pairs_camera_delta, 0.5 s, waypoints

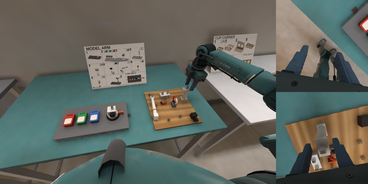R 304 -36 631, 0 71 71, 17 70 -69, 42. L -461 127 304, 0 70 71, 75 -47 46, 55. Base. Head -10 45. Camera 553, 0 -71 -71

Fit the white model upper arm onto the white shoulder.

R: position x=+0 y=+27 z=+28 rotation rx=-0.1 ry=+0.4 rz=-0.3 grip=-16 | L: position x=+0 y=+0 z=+0 rotation rx=+0.0 ry=+0.1 rz=+0.0 | base forward=+0 left=+0 turn_left=+0.0
